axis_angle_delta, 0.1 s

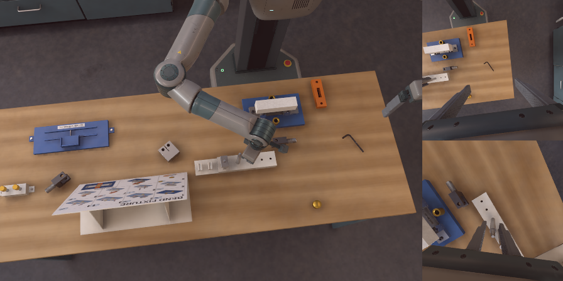R 654 -205 97, 0 0 -100, 77 -63 0, 36. L 644 249 376, 0 0 -100, 0 100 0, 128. Base. Camera 1017 -410 1413, -32 4 -95, 12 99 0

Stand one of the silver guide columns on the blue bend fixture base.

right position: 0.0 -0.1 0.0; gripper: 0.0
left position: 0.0 0.0 0.0
base: 0.0 0.0 0.0
